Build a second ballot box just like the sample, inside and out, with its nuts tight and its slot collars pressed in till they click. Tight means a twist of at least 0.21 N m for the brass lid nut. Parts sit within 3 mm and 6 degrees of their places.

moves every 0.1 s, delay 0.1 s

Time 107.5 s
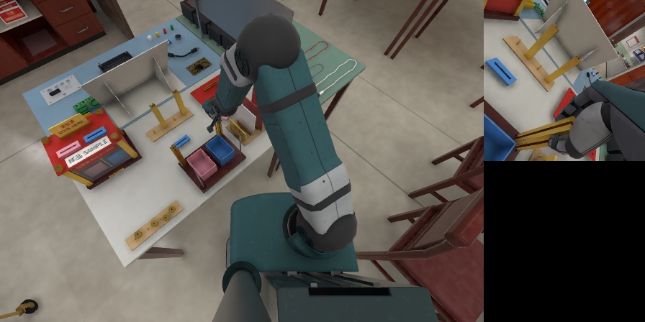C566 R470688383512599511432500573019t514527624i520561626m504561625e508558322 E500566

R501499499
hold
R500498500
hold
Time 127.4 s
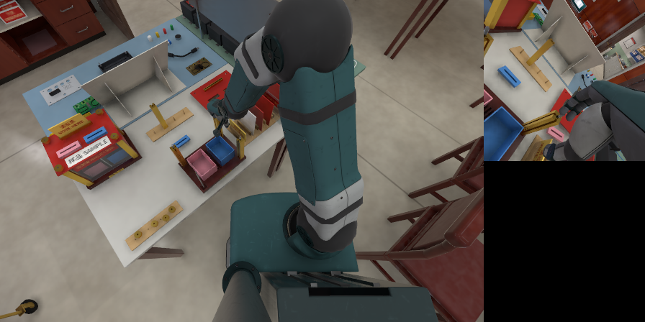C566 R473670373510599511432499574052t515514624i521580625m504580625e514544309 E500566

R451501525498500503500
R451501524498500503500
R450501522498500503500
R450501521498500503500
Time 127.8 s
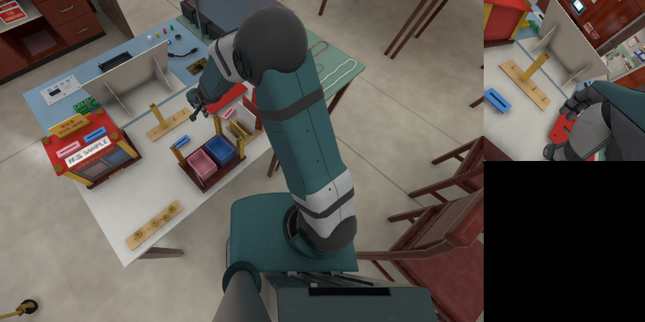C566 R452670384506600506432499573052t515514624i521580625m504580625e505553315 E500566

R449501519498500503500
R449501517498500503500
R448500516499500503500
R447500515499500503500
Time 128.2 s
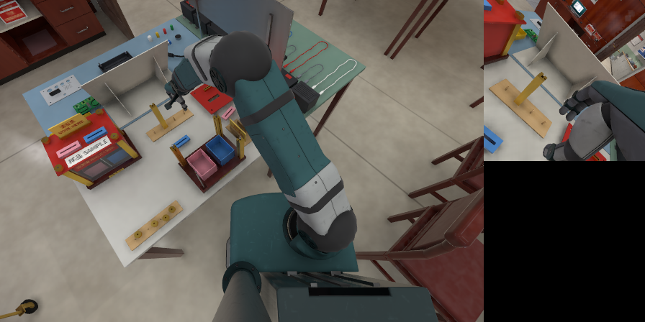C566 R430670392502600502432500573052t515514624i521580625m504580625e495566320 E500566

R447501514498500503500
R448503511498500503500
R455508509
R465514506499500502500
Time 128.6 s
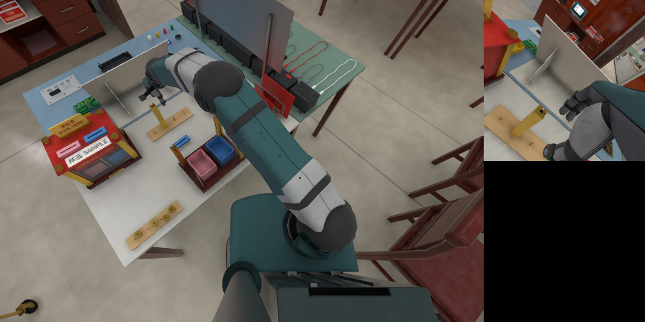C566 R407671398499600498432501573052t515514624i521580625m504580625e485584323 E500566

R480517503
R493517501
R500510500501500501500
hold
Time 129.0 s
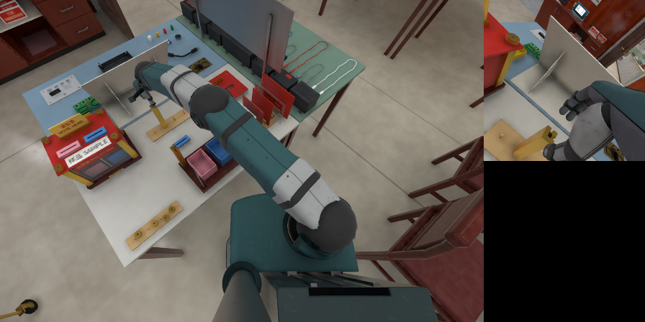C566 R400678399498600497432501573052t515514624i521580625m504580625e483594324 E500566

R500500500
hold
R500501500
R501506500
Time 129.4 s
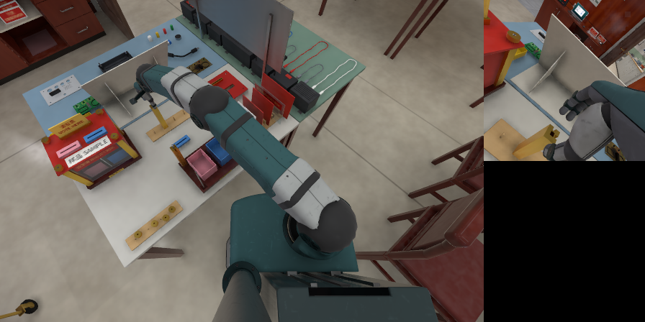C566 R400678399498600498432500573052t515514624i521580625m504580625e483594324 E500566

R501513500
R500518500
R500520500
R500517500
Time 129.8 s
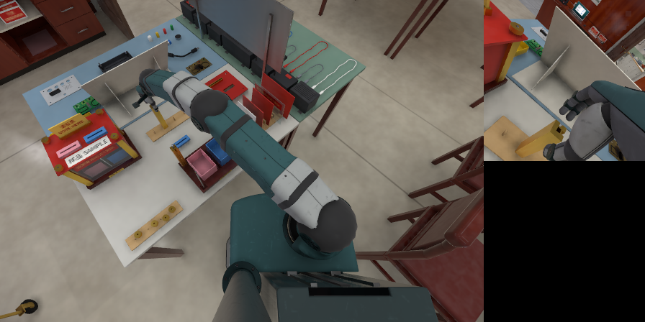C566 R400684399498600498432500573052t515514624i521580625m504580625e482598324 E500566

R500514500
R500508500
hold
hold
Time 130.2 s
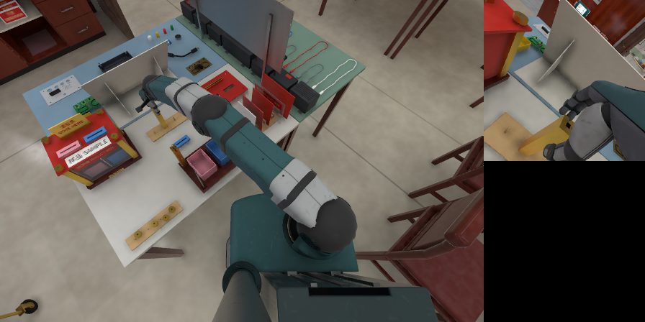C566 R400689399498600498432500573052t515514624i521580625m504580625e482602325 E500566

Rt500505500i500495500m500495500
hold
Rt500505500i500495500m500495500
Rt500504500i500495500m500495500
Rt500504500i500495500m500495500
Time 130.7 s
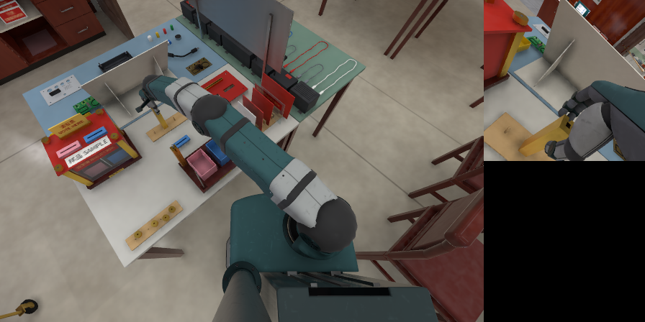C566 R400689399498600498432500573040t515519624i521574626m504574625e482602325 E500566

Ri500495500m500495500
Rt500503500i500495500m500495500
Rt500504500i500495500m500495500
Ri500494500m500495500
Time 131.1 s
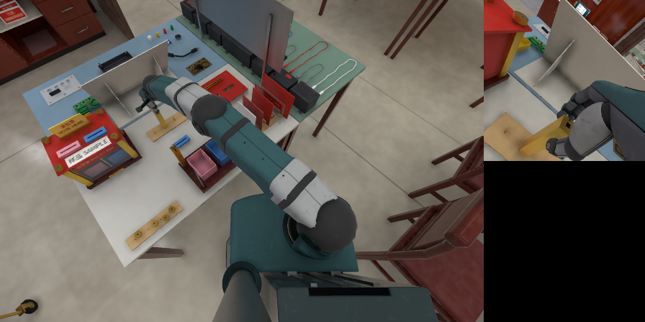C566 R400689399498600498432500573029t515523624i521568626m504567625e482602325 E500566

Rt500504500i500494500m500495500
Rt500504500i500494500m500495500
Rt500504500i500494500m500495500
Rt500501500i500498500m499500500
